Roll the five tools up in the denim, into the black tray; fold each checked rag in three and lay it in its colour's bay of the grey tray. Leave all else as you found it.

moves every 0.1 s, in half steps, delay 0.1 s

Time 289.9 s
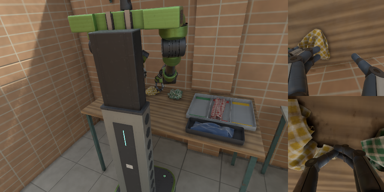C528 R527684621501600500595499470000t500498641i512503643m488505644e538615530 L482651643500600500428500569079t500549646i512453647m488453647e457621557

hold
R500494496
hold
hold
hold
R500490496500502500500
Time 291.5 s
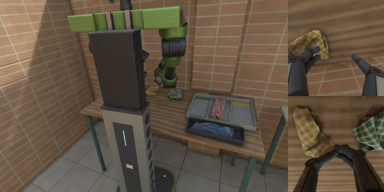C528 R526665616501600500591500458000t500498641i512503643m488505644e537621523 L481651643500600500428500569079t500549646i512453647m488453647e457621557

R496436468500518500500
R496440464500520500500
R496442460500520500500
R496446456498522500500
R496446454498522500500
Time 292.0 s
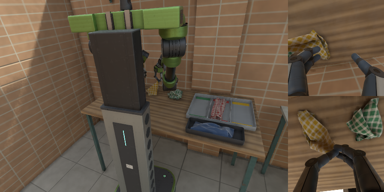C528 R525653610501600501584500446000t500499641i512503643m488505644e536624519 L481651643500600500428500569079t500549646i512453647m488453647e457621557

R496446452498522500500
R496448454500522500500
R496448452500524500500m500485493
R498450452500524500500t500514492
R498448450500524500500
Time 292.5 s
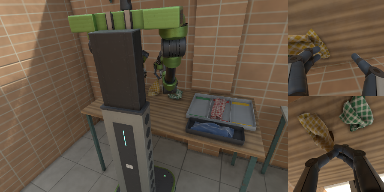C528 R524643601501600500575500433000t500499641i512502643m488505644e535627513 L481651643500600500428500569079t500549646i512453647m488453647e457621557

R498448452500524500500
R496450450500524500500i500489494
R496452452500522500500
R496452454500520500500t500514492
R498456458498518500500
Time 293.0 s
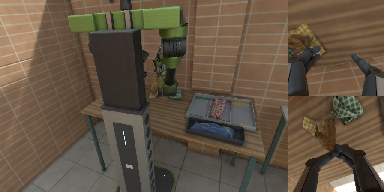C528 R524633592500600501563500422000t500500640i512502643m488505645e534629510 L482651643500600500428500569079t500549646i512453647m488453647e457621557

R498464464498516500500
R498470470500514500500
R498476478500512500500
R498482484500508500500
R500488488
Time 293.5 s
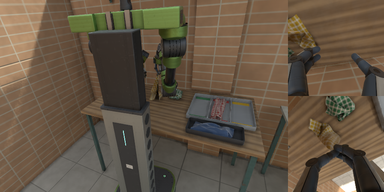C528 R523627586500600500554500416000t500500640i512502643m488505645e533630508 L482651643500600500428500569079t500549646i512453647m488453647e457621557

hold
hold
hold
R500498498
hold
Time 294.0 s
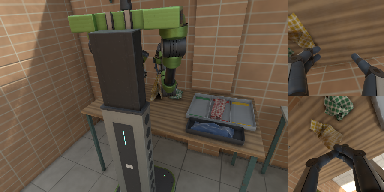C528 R523626585500600500553500415000t500500640i512502643m488505645e533630508 L482651643500600500428500569079t500549646i512453647m488453647e457621557

hold
hold
hold
hold
hold
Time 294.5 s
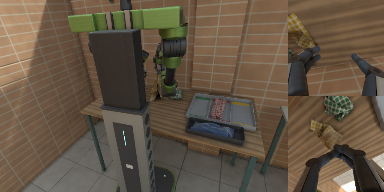C528 R523626585500600500554500416000t500500640i512502643m488505645e533630508 L482651643500600500428500569079t500549646i512453647m488453647e457621557

hold
R508506492 L504502486500498500500t500498500i500502500m500501500
R516514484 L510508472502496500500t500495500i500504500m500504500
R530528474500502500500 L516516452502494498500t500498500i500502500m500502500
R540536466 L522520436504492498500t500493500i500505500m500506500
R546542460 L524524426504492498500t500498500i500502500m500501500
R550544458 L526526422504490498500t500500499i500501500
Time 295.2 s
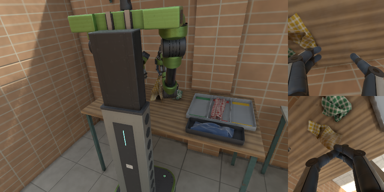C528 R527629582500600500553500415000t500500640i512502643m488505645e535632504 L484653638501600501426500567073t500545646i512455647m488455647e457624553

R550546458 L526528422504490498500t500501500i500501500m500501500
R552546458 L526528422502490498500t500499500m500500499
R552548458 L528528422502490498500t500495500i500503500m500503500
R552548458 L528528422502490498500t500497500i500503500m500503500
R552550458 L526530422504490498500t500496500i500503500m500504500
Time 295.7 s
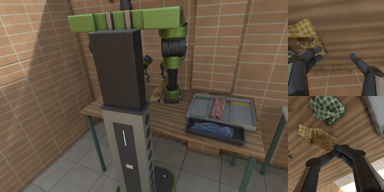C528 R537638574500600500553500415000t500500640i512502643m488505645e537636492 L489659623502600504421499562068t500543645i512458647m488457646e455630542

R552550458 L526530422504488498500t500492499i500507499m500507499
R550550460 L528530422504488498500t500498500i500502500m500501500
R548548462 L528532424502488496500t500494499i500505500m500505500
R542544466 L528532424504488496500t500501501i500501501m500501501
R538538470 L526532426504490496500t500500501i500502500m500503500
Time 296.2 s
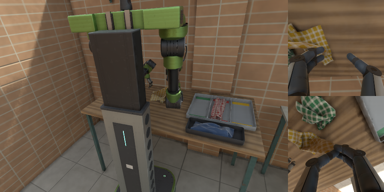C528 R548648567500600500553500415000t500500640i512502643m488505645e538638481 L495665607503600507417499555057t500536645i512463646m488462646e453634532

R530532474 L524528432504490498500m500501500
R524526478 L520524442502492498500t500499500
R518520482 L516520454500492498500i500501500m500501500
R514514486 L510516464500494498500
L506510478
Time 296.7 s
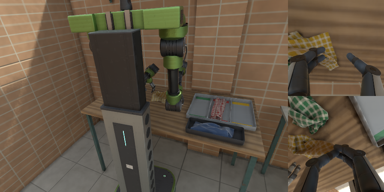C528 R554655562500600500553500415000t500500640i512502643m488505645e537639475 L500670595504599509413499550054t500536646i512465646m488465646e451636524

hold
R500500498
hold
hold
hold
hold
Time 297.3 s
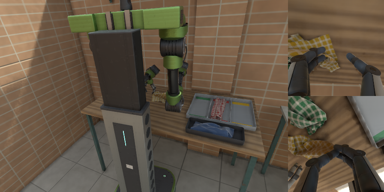C528 R555656561500600500553500415000t500500640i512502643m488505645e537639474 L501672592505599509412500548053t500535646i512465646m488465647e450636523

L498498498
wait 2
R500500498 L498500498
hold
Re498488496 Le498488498
Re496478492 Le496478498
Re496468486 Le496468496
Re494462484 L498502498e494462496
Re494456484 Le494458496
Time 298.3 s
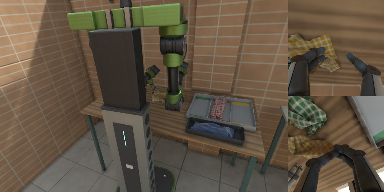C528 R555656561500600500553500415000t500500640i512502643m488505645e536637473 L501672592505599509412499548053t500535646i512465646m488465647e450634523

Re494452482 Le494452496
Re494448482 Le496448496
Re494446482 Le496446496
R498500498e494444484 Le496444498
Re494444486 Le498444498
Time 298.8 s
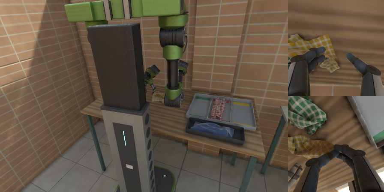C528 R555656561500600500553500415000t500500640i512502643m488505645e535627470 L500672592504599509412499548053t500535646i512465646m488465647e449624522

Re494444486 Le498444500
Re496446490 L498498498e500446500
Re496450492 Le500450500
R498498498e498458494 Le502456502
Re498464496 L500496500e502464502
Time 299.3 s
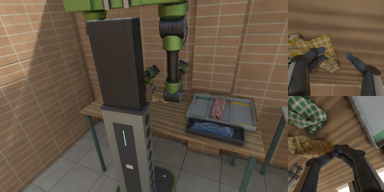C528 R555656561500600500553500415000t500500640i512502643m488505645e534616467 L500672592505599509412500548053t500535646i512465646m488465647e448614522

Le502472502
hold
hold
L498498498
hold
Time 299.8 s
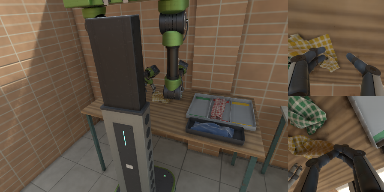C528 R555656561500600500553500415000t500500640i512502643m488505645e534611466 L501672592505599509412500548053t500535646i512465646m488465647e449608522

hold
L500502496500492498500t500499500i500501500
L504506494500484498500t500495499i500504500m500504500
L508512490498472496500t500497500i500503500m500503500
L512518486498462496500t500495499i500504499m500504499
L514522484496456496500t500487497i500510498m500510498
L514524484496452496500t500496500i500505500m500505500
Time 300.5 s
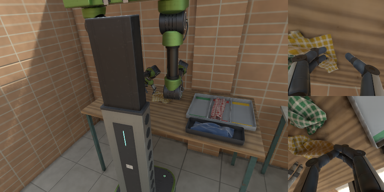C528 R555656561500600500553500415000t500500640i512502643m488505645e534611466 L502674591505599509407501537047t500532645i512468646m488468646e450608523

L514522486496450496500t500498501i500503501
L514524486496450494500t500498500i500502500m500502500
L514524486496450494500t500489497i500508498m500508498
L514526486494452496500t500497500i500504500m500504500
L514526486494452498500t500502501i500499501m500500501
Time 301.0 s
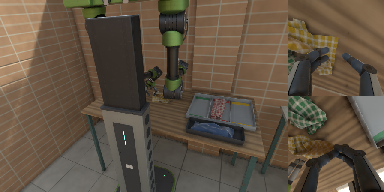C528 R555656561500600500553500415000t500500640i512502643m488505645e534611466 L505679588505599509400505504030t500523644i512476646m488475645e455606528

L514528486492452500500t500500501i500501501m500501501
L512530488490456500500t500501501i500501501m500501501
L510530490488460502500t500497500i500503500m500502500
L506530492490472502500t500501501i500501500
L502528494494482500500
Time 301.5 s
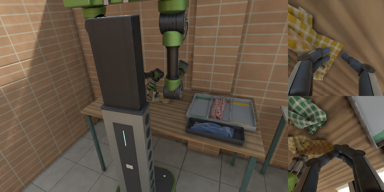C528 R555656561500600500553500415000t500500640i512502643m488505645e534611466 L508685586503600505404505472026t500522645i512479646m488478646e461602534

L500524496
L500518498
L498512498500498500500
hold
hold
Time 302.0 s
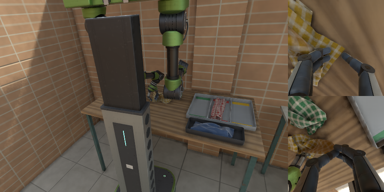C528 R555656561500600500553500415000t500500640i512502643m488505645e534611466 L508689585503600503407503464026t500522645i512479646m488479646e464600537

hold
R500498500 L500504498
Lt500501501
Lt500500501i500501500
L500506498t500495499i500504499m500504499
L500508498t500490497i500508498m500508498
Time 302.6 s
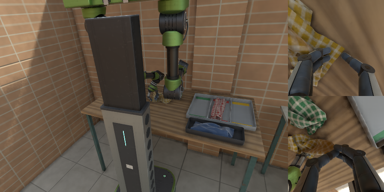C528 R555656561500600500553500415000t500500640i512502643m488505645e534611466 L508689585502600502407503464025t500521645i512480646m488479646e465600537

L500508498t500483493i500513496m500513496
Lt500483493i500512496m500512496
Lt500491497i500507498m500507498
Lt500502503i500499502m500499502
Lt500507505i500496503m500496503
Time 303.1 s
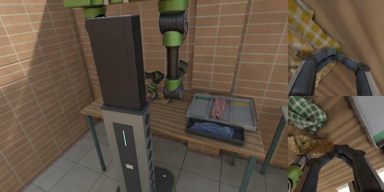C528 R556656561500600500553500415000t500500640i512502643m488505645e534611466 L508691586503600502407503464000t500505639i512492642m488492642e465600537

Lt500507504m500495503
Lt500505503
Li500496502
Lt500505502i500495502m500496502
Lt500506502i500496502
Li500496502
Lt500503501i500498501m500498501
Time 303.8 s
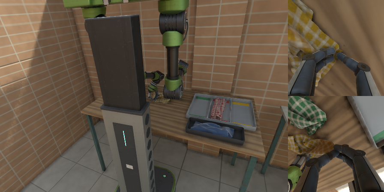C528 R555656561500600500553500415000t500500640i512502643m488505645e534611466 L509690586503600503407504464006t500511643i512489645m488488645e465600537

Lt500498500i500501500m500501500
Lt500494498i500504499m500504499
Lt500493497i500505498m500506498
Lt500489495i500508497m500509497
Li500507498
Lt500495498i500505499
Lt500492497i500507498m500507498
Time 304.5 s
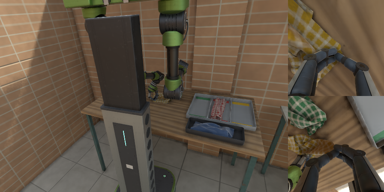C528 R555656561500600500553500415000t500500640i512502643m488505645e534611466 L509690586503600503407504464000t500505641i512494643m488494644e465600537

L496500498
Lt500487493i500511495m500511495
L496498498t500486492i500511495m500512494
Lt500486492i500511495m500513494
hold
hold
Li500511495
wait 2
L500492498502502500500m500511495
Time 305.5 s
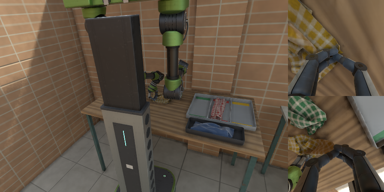C528 R555656561500600500553500415000t500500640i512502643m488505645e534611466 L508690585503600503407503464000t500501640i512497643m488497643e464600537

L498484500504504498500
L500476500506508498500
L498468500508512496500
L500464500510514496500
L500462500510514496500
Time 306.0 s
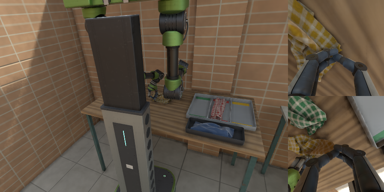C528 R555656561500600500553500415000t500500640i512502643m488505645e534611466 L508686586504600506405506469000t500501640i512497643m488497643e462602534

L498464502510512498500
L500468502508510498500i500511495
L498476502506508498500
L500482500504506498500t500506506i500498504m500498504
hold
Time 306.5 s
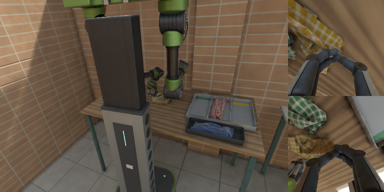C528 R555656561500600500553500415000t500500640i512502643m488505645e534611466 L509680586507599511403509476000t500501640i512497643m488497643e458604530

Lt500504505i500499503m500500503
L498496498502502500500t500498500i500503499m500504499
Lt500487493i500512494m500512494
Lt500485492i500513494m500513494
Lt500481489i500516492m500516492
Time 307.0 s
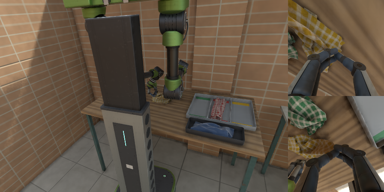C528 R555656561500600500553500415000t500500640i512502643m488505645e534611466 L509679586507599512403510478000t500503644i512497646m488497646e457605529

Lt500480488i500517491m500517491
Lt500484491i500514493m500514493
Lt500487493i500512494m500512494
hold
Li500511494m500511494
Lt500488493
hold
Lt500487493
Lt500486492i500512494m500512494
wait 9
L500504498498498500500t500487493i500511494m500511494
L502508494496494500500t500493496i500506496m500506496
L502516492494490500500t500509501i500492500m500491500
L504524490492486502500t500508502i500494501m500494501
L502530488490484502500t500515502i500486501m500486501
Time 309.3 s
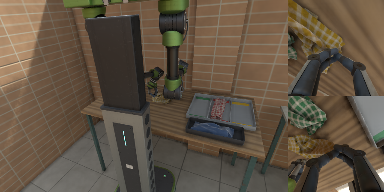C528 R555656561500600500553500415000t500500640i512502643m488505645e534611466 L509680586507599510403509476000t500503643i512497645m488497645e458604530

L504532488490484502500t500507502i500493501m500494501
L502532492490486502500t500512501i500488501m500488501
L500530494492488502500t500511500i500489500m500489500
L500526498494492502500
L498522496494494502500i500494500
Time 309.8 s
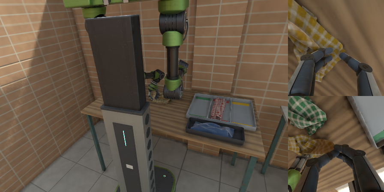C528 R555656561500600500553500415000t500500640i512502643m488505645e534611466 L510687584504600505406506466021t500520646i512482647m488482647e463602534

L500516498
L498512498
hold
hold
Lt500501501
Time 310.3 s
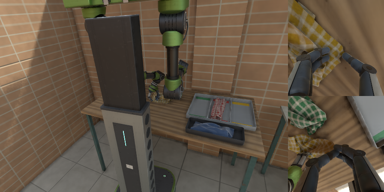C528 R555656561500600500553500415000t500500640i512502643m488505645e534611466 L510690584503600502407503463031t500524645i512476647m488477646e465600537

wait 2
L498508498t500500501i500502500m500501500
L498510498t500494499i500506499m500506499
Lt500489497i500510498m500510498
Lt500487496i500510497m500510497
Lt500488496i500510497m500510497
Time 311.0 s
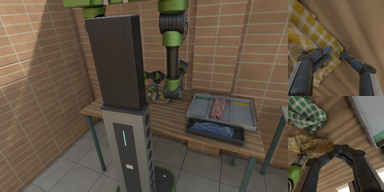C528 R555656561500600500553500415000t500500640i512502643m488505645e534611466 L510690584502600502407503463023t500521644i512481646m488481646e466599537

Lt500494499i500506499m500506499
Lt500500502i500501501m500501501
Lt500503503i500498502
Lt500504503m500498502
Lt500505503i500497502m500498502
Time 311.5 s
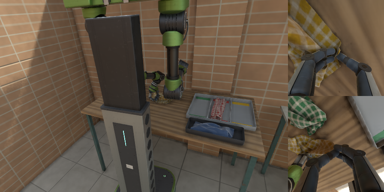C528 R555656561500600500553500415000t500500640i512502643m488505645e534611466 L510690584503600502407504463004t500510642i512489644m488489644e465600537

Lm500497502
Lt500506503i500496502m500496502
Lt500508503i500494502m500494502
Lt500508503i500494502m500493502
Lt500510503i500493502m500493502
Lt500510503i500493502m500493502
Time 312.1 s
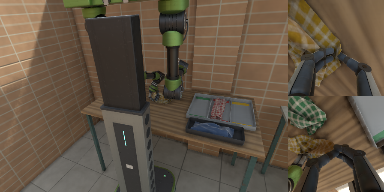C528 R555656561500600500553500415000t500500640i512502643m488505645e534611466 L510690584503600502407504463010t500513643i512486645m488486645e465600537

Lt500509503i500496502m500496502
Lt500508503
Lt500502501i500501500m500501500
Lt500494498i500506498m500506498
Lt500488495i500510496m500511496
Li500510497
Lt500487494i500511496m500511496
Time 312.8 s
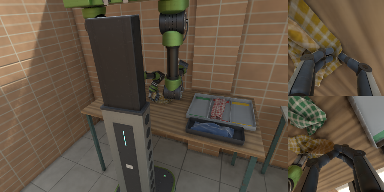C528 R555656561500600500553500415000t500500640i512502643m488505645e534611466 L510690584503600502407504463006t500511642i512487645m488488645e465600537

Lt500492497i500507498m500507498
Lt500491496i500508497m500509497
hold
Lt500488494i500511496m500511496
hold
L496500496t500487494m500511496
L496500496i500511495m500512495
Lt500486493
Li500512495
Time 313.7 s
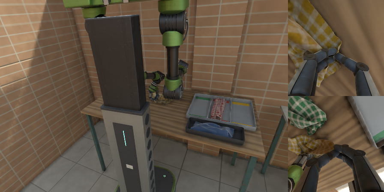C528 R555656561500600500553500415000t500500640i512502643m488505645e534611466 L510690584503600502407504463000t500505641i512493644m488493644e465600537

L498500498
hold
Lm500513495
Lm500513494
Lt500486492
Lt500485492i500513494
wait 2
R498496498 L498494500502502500500
R496494498 L498484502504506498500m500513494
R496490498 L498472504508514498500
R494488498 L498460508510520496500
R494484500 L498450510514526494500
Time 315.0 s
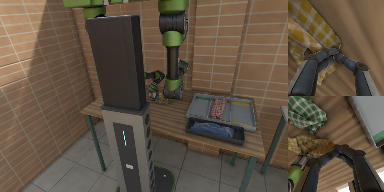C528 R555656561500600500553500415000t500500640i512502643m488505645e534611466 L510688585504600504406505465000t500504641i512494644m488494644e464601535

R492482500 L498440516518530494500
R492476502 L498434518518532496500
R490472502 L498432520518532496500
R486466504 L498430522516530498500
R484462504 L496432522516528498500
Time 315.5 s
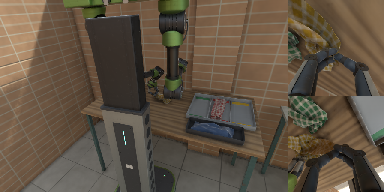C528 R554652561500600500553500415000t500500640i512502643m488505645e534611467 L510677588509599513402511486000t500504641i512494644m488494644e458605529

R480456506 L496432524514526500500
R478452506 L494432526512524500500
R474448506 L494432528510524502500
R474446508 L492434530508522502500
R480456506 L492434530508522502500
